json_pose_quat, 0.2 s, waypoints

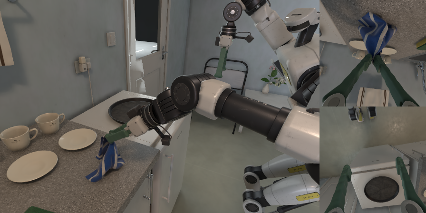R 429 57 1180, 0 0 -100, 0 100 0, 124. L 680 565 1051, 78 6 -62, -7 100 0, 7. Camera 352 959 1412, 35 -82 -45, -91 -41 4
{"right": {"position": [0.429, 0.057, 1.180], "rotation": [0.001, 0.002, 1.000, 0.001], "gripper": 0.124}, "left": {"position": [0.680, 0.565, 1.051], "rotation": [0.437, -0.030, 0.899, 0.017], "gripper": 0.007}}

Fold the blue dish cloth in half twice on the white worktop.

{"left": {"position": [0.659, 0.565, 1.035], "rotation": [0.435, -0.030, 0.900, 0.016]}}
